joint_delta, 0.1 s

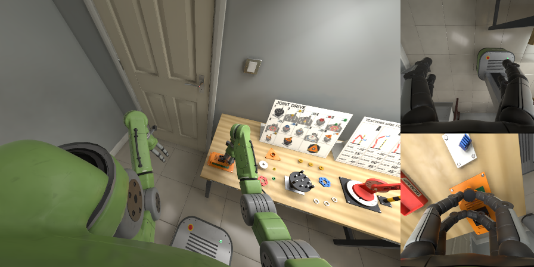R joints -23 16 23 65 132 131 -2, 531 -10 62, 0 0 -100, -92 39 0, 19, tips 19 -13 149, 18 22 149, -18 5 139, -18 -6 140. L joints 36 -40 89 65 61 -149 115, 355 394 165, 0 0 -100, 0 -100 0, 126, tips 18 74 147, 18 -74 147, -18 -74 147, -18 74 147. Torso joints 738. Base. Camera 105 28 798, 58 22 -79, 35 -94 0

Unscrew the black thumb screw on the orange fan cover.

R499488510504501506448485t500520491i500483495m500485491r500515491 L501497501502500500499500 B500500500
